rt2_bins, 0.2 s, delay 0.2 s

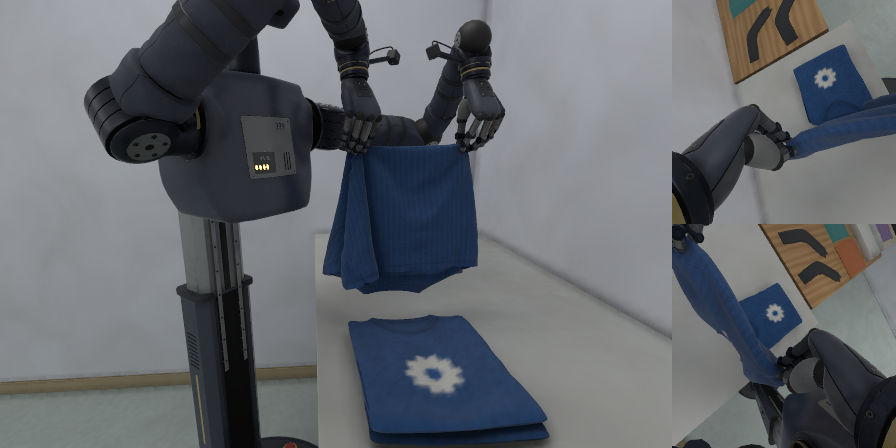R 213 175 432, -36 20 -91, 79 -45 -41, 0, tips 12 41 123, 22 51 126, 1 51 126, -13 47 122, -27 49 109. L 388 328 432, -34 24 -91, -75 51 42, 0, tips 21 -36 125, 22 -53 127, 4 -49 126, -13 -47 122, -28 -48 109. Base. Camera 643 -482 447, -59 77 -23, 80 60 -2

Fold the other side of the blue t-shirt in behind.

0 128 129 128 128 130 128 255 128 128 128 128 128 128 128 128 128 128 128 128 128 128 128 128 128 128 128 128 128 255 128 128 128 128 128 128 128 128 128 128 128 128 128 128 128 128 128 128
